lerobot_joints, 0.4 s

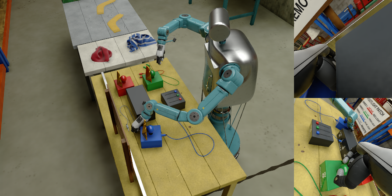R joints 80 65 -67 120 94 -63 -13, 439 -197 988, 0 0 -100, 42 91 0, 11, tips 18 28 106, 17 65 108, 6 44 74. L joints 56 27 -51 72 17 -76 67, 639 271 801, 0 -1 -100, -85 -53 0, 0, tips 18 -37 105, 19 -54 107, 6 -44 63. Torso joints 280. Base. Camera 567 1312 2159, 0 -70 -71, -100 6 -6
{"right_j1.pos": 80.3, "right_j2.pos": 64.8, "right_j3.pos": -67.5, "right_j4.pos": 119.8, "right_j5.pos": 94.4, "right_j6.pos": -62.6, "right_j7.pos": -13.4, "right_grip.pos": 12, "right_thumb_x.pos": 17.9, "right_thumb_y.pos": 28.3, "right_thumb_z.pos": 106.2, "right_index_x.pos": 17.5, "right_index_y.pos": 65.2, "right_index_z.pos": 107.8, "right_middle_x.pos": 6.4, "right_middle_y.pos": 43.7, "right_middle_z.pos": 74.0, "left_j1.pos": 56.2, "left_j2.pos": 26.9, "left_j3.pos": -51.0, "left_j4.pos": 72.2, "left_j5.pos": 16.5, "left_j6.pos": -75.6, "left_j7.pos": 67.1, "left_grip.pos": 0, "left_thumb_x.pos": 17.8, "left_thumb_y.pos": -37.0, "left_thumb_z.pos": 105.3, "left_index_x.pos": 18.9, "left_index_y.pos": -53.6, "left_index_z.pos": 107.4, "left_middle_x.pos": 6.2, "left_middle_y.pos": -44.0, "left_middle_z.pos": 63.1, "t1.pos": 280.4, "forward.pos": 0.0, "left.pos": 0.0, "turn_left.pos": 0.0}

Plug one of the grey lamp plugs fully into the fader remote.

{"right_j1.pos": 80.3, "right_j2.pos": 64.8, "right_j3.pos": -67.4, "right_j4.pos": 119.8, "right_j5.pos": 94.5, "right_j6.pos": -62.6, "right_j7.pos": -13.4, "right_grip.pos": 12, "right_thumb_x.pos": 17.0, "right_thumb_y.pos": 27.9, "right_thumb_z.pos": 106.9, "right_index_x.pos": 17.5, "right_index_y.pos": 64.9, "right_index_z.pos": 107.7, "right_middle_x.pos": 6.4, "right_middle_y.pos": 44.1, "right_middle_z.pos": 74.1, "left_j1.pos": 60.3, "left_j2.pos": 30.1, "left_j3.pos": -50.3, "left_j4.pos": 79.3, "left_j5.pos": 21.8, "left_j6.pos": -81.2, "left_j7.pos": 64.1, "left_grip.pos": 1, "left_thumb_x.pos": 17.9, "left_thumb_y.pos": -32.4, "left_thumb_z.pos": 106.0, "left_index_x.pos": 18.4, "left_index_y.pos": -58.9, "left_index_z.pos": 107.0, "left_middle_x.pos": 6.2, "left_middle_y.pos": -43.2, "left_middle_z.pos": 64.3, "t1.pos": 280.3, "forward.pos": 0.0, "left.pos": 0.1, "turn_left.pos": 0.0}
